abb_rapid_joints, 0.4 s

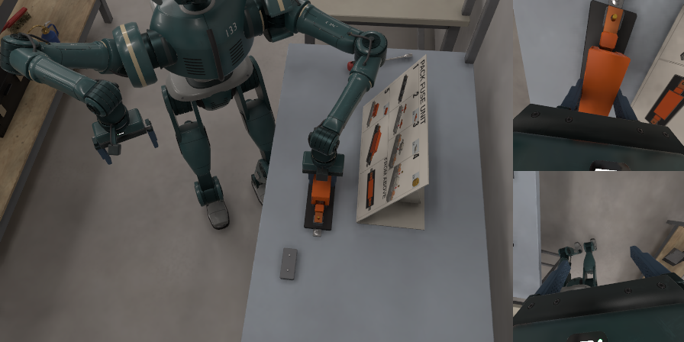R joints -17 129 39 106 -50 94 -144, 373 -297 333, 0 0 -100, 0 -100 0, 110. L joints 90 36 -98 89 -90 82 23, 509 168 69, 0 0 -100, 49 87 0, 50. Torso joints 402. Base. Camera 1167 -175 1392, -50 12 -86, 36 93 -8
T_ROB_R: MoveAbsJ [-16.9,128.9,38.9,105.9,-49.7,93.8,-143.6], vmax, fine, tool0;
T_ROB_R: g_MoveTo 110.0;
T_ROB_L: MoveAbsJ [90.4,35.6,-97.9,88.7,-89.5,82.4,23.4], vmax, fine, tool0;
T_ROB_L: g_MoveTo 50.4;
Set_torso [402.0];
Set_base [0.0,0.0,0.0];

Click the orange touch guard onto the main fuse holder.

T_ROB_L: MoveAbsJ [89.6,35.5,-98.2,88.8,-90.2,81.6,23.8], vmax, fine, tool0;
T_ROB_L: g_MoveTo 40.6;
Set_base [0.0,-0.1,0.0];
